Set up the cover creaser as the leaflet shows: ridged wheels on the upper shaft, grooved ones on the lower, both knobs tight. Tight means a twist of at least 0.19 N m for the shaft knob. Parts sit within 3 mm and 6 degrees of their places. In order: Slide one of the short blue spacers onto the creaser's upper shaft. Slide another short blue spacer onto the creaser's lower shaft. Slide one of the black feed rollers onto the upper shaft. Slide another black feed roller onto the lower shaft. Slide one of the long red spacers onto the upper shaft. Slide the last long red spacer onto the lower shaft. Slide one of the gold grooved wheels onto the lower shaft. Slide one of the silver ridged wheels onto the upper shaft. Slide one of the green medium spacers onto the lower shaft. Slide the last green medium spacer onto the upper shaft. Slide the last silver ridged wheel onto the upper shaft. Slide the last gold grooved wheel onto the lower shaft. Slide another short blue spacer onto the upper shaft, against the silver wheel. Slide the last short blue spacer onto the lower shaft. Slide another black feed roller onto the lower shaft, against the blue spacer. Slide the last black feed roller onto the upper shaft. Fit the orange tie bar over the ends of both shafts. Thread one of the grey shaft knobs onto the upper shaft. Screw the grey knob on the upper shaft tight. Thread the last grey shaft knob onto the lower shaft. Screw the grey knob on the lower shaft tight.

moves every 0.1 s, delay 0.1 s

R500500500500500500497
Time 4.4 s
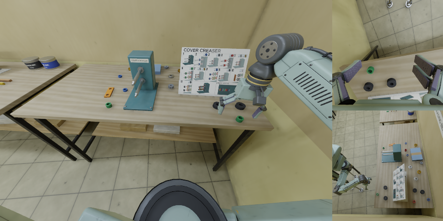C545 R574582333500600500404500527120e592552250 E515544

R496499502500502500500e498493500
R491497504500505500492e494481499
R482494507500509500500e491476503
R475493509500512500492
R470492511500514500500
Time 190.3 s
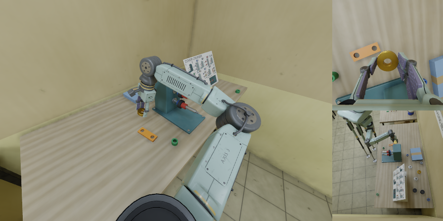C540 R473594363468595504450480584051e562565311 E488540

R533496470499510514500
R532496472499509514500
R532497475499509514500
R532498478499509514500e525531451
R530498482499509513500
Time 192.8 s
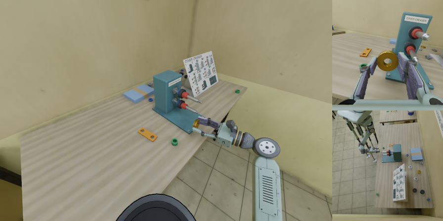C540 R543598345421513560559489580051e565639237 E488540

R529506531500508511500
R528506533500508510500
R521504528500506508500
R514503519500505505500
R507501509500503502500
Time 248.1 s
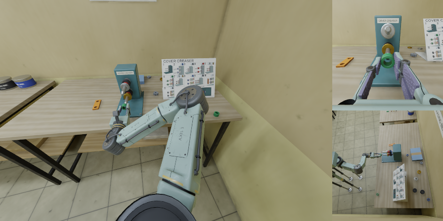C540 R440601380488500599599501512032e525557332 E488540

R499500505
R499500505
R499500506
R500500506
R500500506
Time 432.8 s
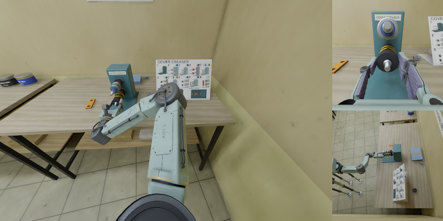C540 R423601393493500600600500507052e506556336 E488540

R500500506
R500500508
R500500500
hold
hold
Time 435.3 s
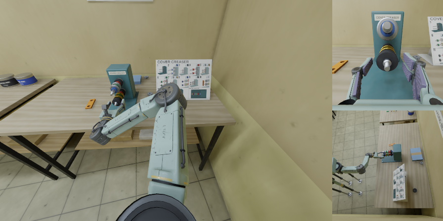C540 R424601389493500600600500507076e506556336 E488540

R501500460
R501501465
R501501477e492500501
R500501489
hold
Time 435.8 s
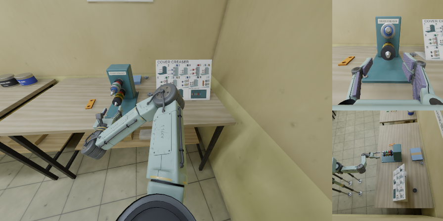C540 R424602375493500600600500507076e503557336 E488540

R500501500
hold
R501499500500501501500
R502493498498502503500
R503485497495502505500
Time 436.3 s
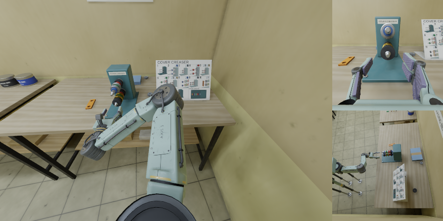C540 R424601374495501600600502505076e503557336 E488540

R506474495493504508500
R509468494491505510500
R510470496490506511500
R509473499489506512500
R508479503490506511500
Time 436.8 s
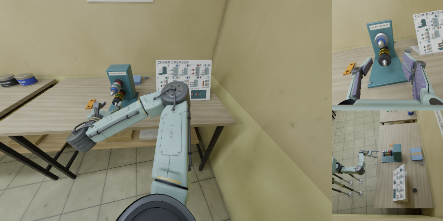C540 R429586372502519598598521494076e512554335 E488540

R508481504490506511500e512500497
R508482505490506512500
R508482505490506512500
R508482505490506511500
R508482504490506511500e508494497
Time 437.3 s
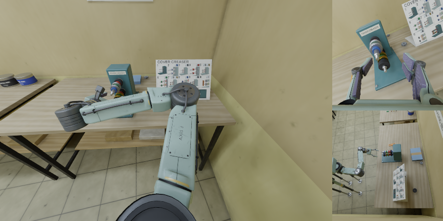C540 R433576375507537593590537478076e517555334 E488540

R507482504490506511500e508487494
R507482503490506512500
R507483503489506512500e506498498
R508482504489506512500e507493496
R508482504490506511500e507486493
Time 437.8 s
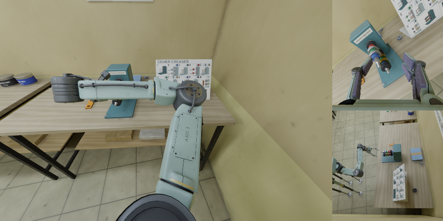C540 R437567377506556583577550461076e521551332 E488540

R507483503490506511500
R507483503490506511500
R507483504489506512500e503500499
R507483504490505511500e505492496
R507481504490505511500e506487493
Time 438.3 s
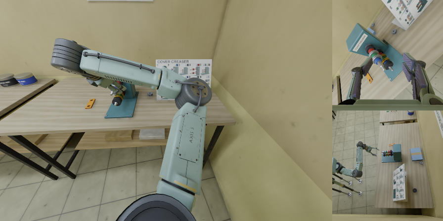C540 R440559378502570572564554445076e523548330 E488540

R508481503490506512500
R508483503489506512500
R508483504489506512500
R507482504490506511500e500497499
R507482503490506511500
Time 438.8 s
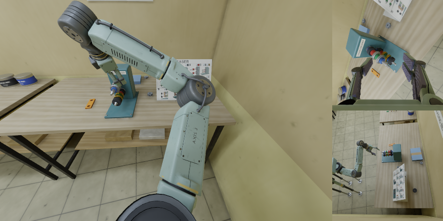C540 R444549380493582557545554429076e524546329 E488540

R507481503490506511500
R507482504490506511500
R507483504491506511500
R505487503493504509500e501495498
R504492502495503506500
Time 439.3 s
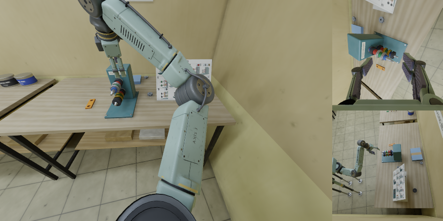C540 R447541382482588544528548417076e523545329 E488540

R502496501
hold
hold
B502499500
B507498498
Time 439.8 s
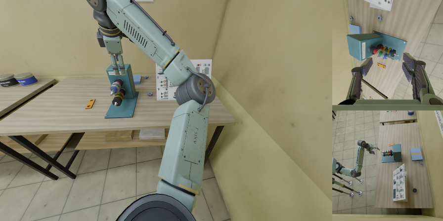C540 R448540382480588543526547415076e523544328 E488540

R500500500 B515495495
B523493491
B532490489
B539487487
B546484484
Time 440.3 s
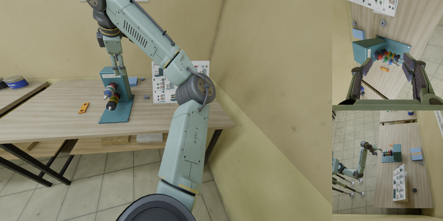C540 R448540382481588543526547416076e524544329 E488540

B552483482
B556481480
B562479479
B565478478
B569477476
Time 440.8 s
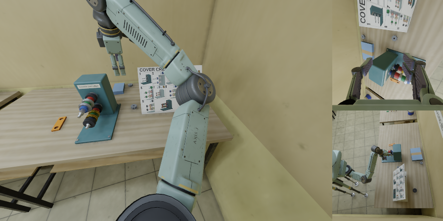C540 R448540382480588543526547415076e523544328 E488540

B569477476
B572475475
B571475475
B570476475
B569477476
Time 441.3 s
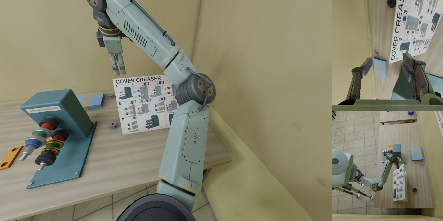C540 R448540382480588543526547415076e523544328 E488540

B566478477
B561480479
B557481480
B552483482
B545485485
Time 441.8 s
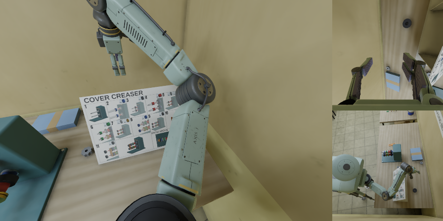C540 R448540382480588542526546415076e523544328 E488540

B538487487
B531489489
B523492492
R500499499 B516495494
hold
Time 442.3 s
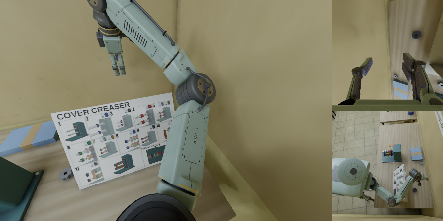C540 R448540382480588542526546415076e523544328 E488540

hold
hold
hold
hold
hold
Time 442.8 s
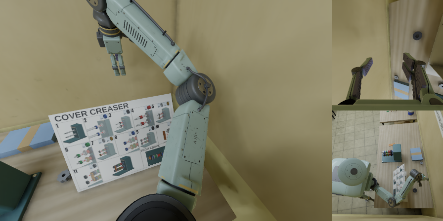C540 R448540382481588543526547415076e523544328 E488540

hold
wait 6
R499502500
R497507500498502500500e499499500
R494516499495504499500e498498500
R491526499493507498500e496497500
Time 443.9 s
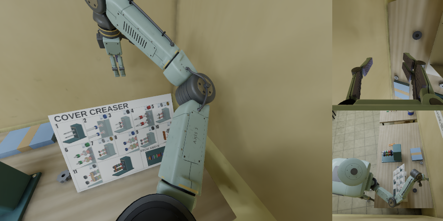C540 R447543382482590540524544413076e523544328 E488540

R489538498490510498500e495497500
R489547497488513498500e495496499
R492553496486517497500e494494499
R497559495484521496500e494494499
R503563495484524496500e494494499
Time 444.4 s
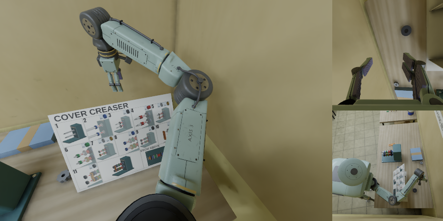C540 R442568380496597523501523403076e520541328 E488540

R509563494484527495500e495495499
R514560493485529494500e494495499
R518556493487530494500e495494499
R522552494489530493500e497495498
R525544494491528493500e497495498
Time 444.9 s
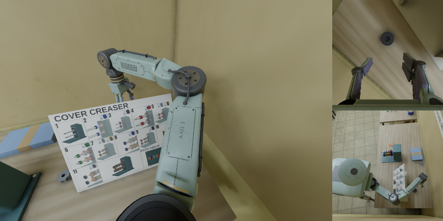C540 R450598377511599497453502412076e517539327 E488540

R524536495492526494500e498496498
R521528496494522495500e499496498
R517521497496517496500
R511513498498511497500e499498499
R505506499
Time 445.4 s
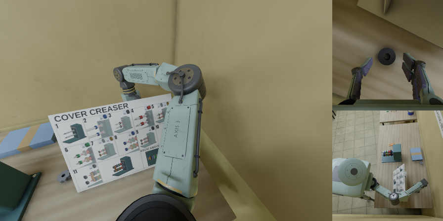C540 R459612375516597482425500434076e517537327 E488540

hold
R500500500500500500500
hold
R500500500
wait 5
Re498496499
Re494490496
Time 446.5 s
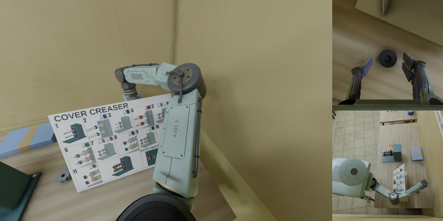C540 R460612375516597482424500435076e516537326 E488540

Re490486494
hold
Re496494497
hold
hold
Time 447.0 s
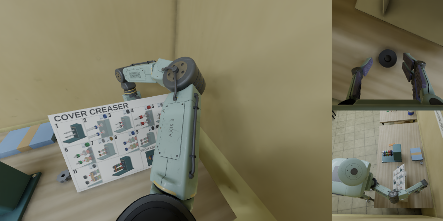C540 R460612375516597482424500435076e513532325 E488540

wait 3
R500501500
R500502500
R500503500
R500503500e500504500
R500504500
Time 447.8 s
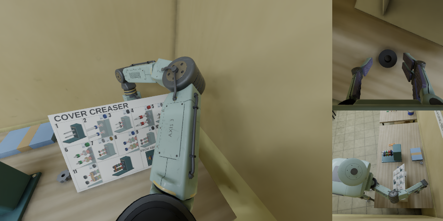C540 R460613375516597482424500434076e514532325 E488540

R500504500e499505499
R500504500
R500505500e500506500
R500505500
R500506500e500506500
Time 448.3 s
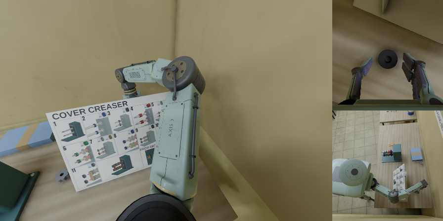C540 R460612375516597482424500434076e514532325 E488540

R500504500
R500505500e499506500
R500504500
R500505500
R500503500e500504500
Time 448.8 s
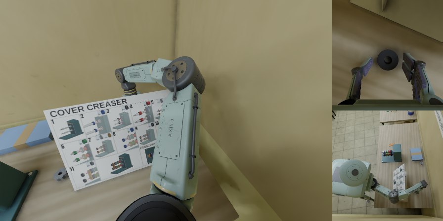C540 R460612375516597482424500434076e514532325 E488540

R500503500
R500502500
R500501500
hold
hold
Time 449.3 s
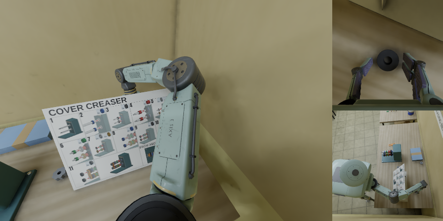C540 R460612375516597482424500434076e514532325 E488540

hold
R500500500500500500466
hold
hold
hold
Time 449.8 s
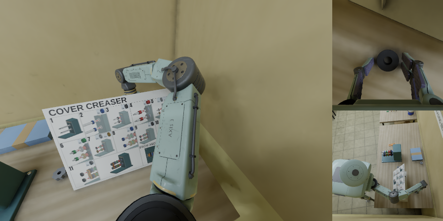C540 R460613375516597482424500434062e514532325 E488540

hold
hold
hold
hold
hold
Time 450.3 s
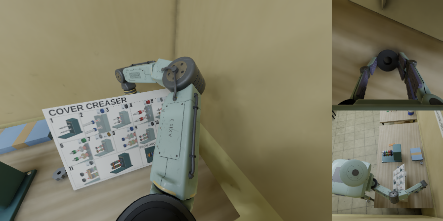C540 R460612375516597482424500434052e514532325 E488540

hold
R500499500
R500494500e499495500
R500487500e499487500
R500481500e499482500
R500483500e500483500
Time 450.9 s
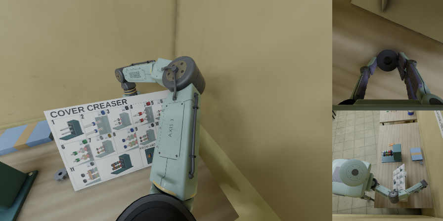C540 R460612375516597482424500434051e513533325 E488540

R500490500
hold
hold
hold
R497496501501496499500
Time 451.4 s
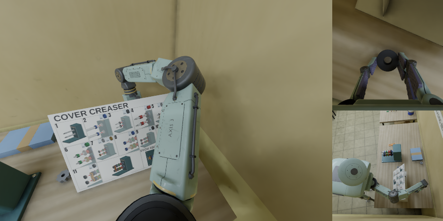C540 R460612375516597482424500434051e514532324 E488540

R492490502503490498500
R486482503505482498500e494498501
R481473505507474497500e495499501
R479465508509469497500e497499500
R478458509511466498500e501497498
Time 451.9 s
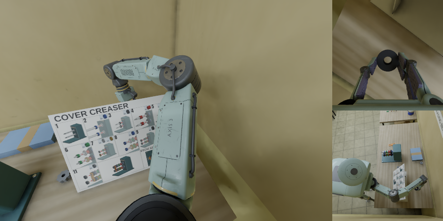C540 R453601377523597498452510413051e511531325 E488540

R479449509513462500500e509495495
R483442510514461502500e516494493
R487438510514463503500e521497493
R492440509512467504500e524502495
R496442507510470505500e524508498
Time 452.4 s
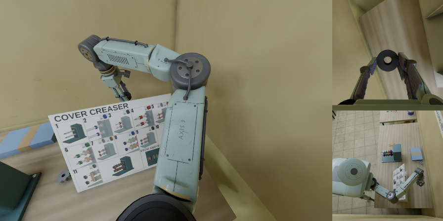C540 R444569382507593535518534408051e519530322 E488540

R501444506509474506500e523511500
R505448504508479507500e520512501
R508453503506482506500e516512501
R509459502505485506500e512511502
R509468502504489504500
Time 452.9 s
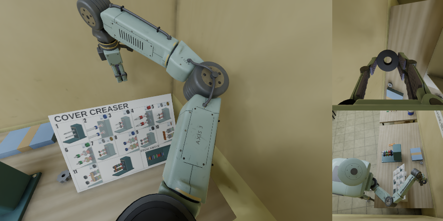C540 R447545384483588545543547423051e528536322 E488540

R507477501503493503500e504506501
R503486500502496502500
hold
hold
hold
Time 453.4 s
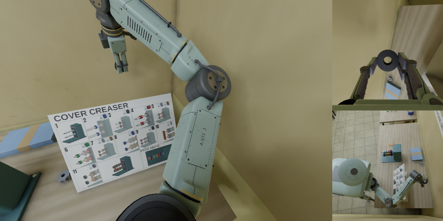C540 R449539384479586546546550426051e529537322 E488540

R501500500
B498501501
B493502502
B485505505
B477507507
R499499499 B469509510
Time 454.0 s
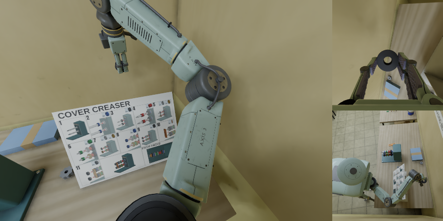C540 R449540384479587545545550426051e530537324 E488540

B462511512
B457513514
B451515516
B446516518
B440518520
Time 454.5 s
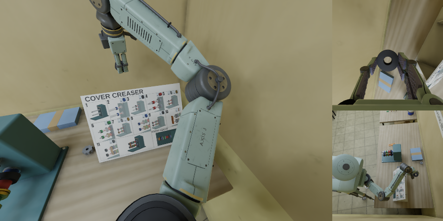C540 R449540384479587545545550426051e529537322 E488540

B436519521
B433520522
B429520523
B428521523
B428521523
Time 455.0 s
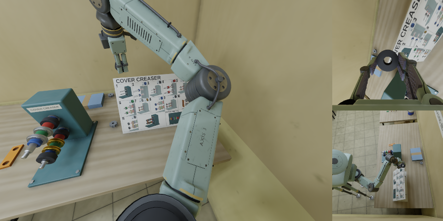C540 R449539384479586546545550426051e531537326 E488540

B427522524
B429521523
B431520523
B433519522
B436519521
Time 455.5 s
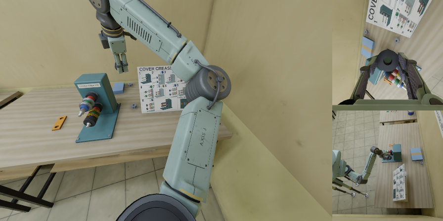C540 R449539384479586546545550426051e529537322 E488540

B439518520
B444517518
B450515516
B455513515
B461511513
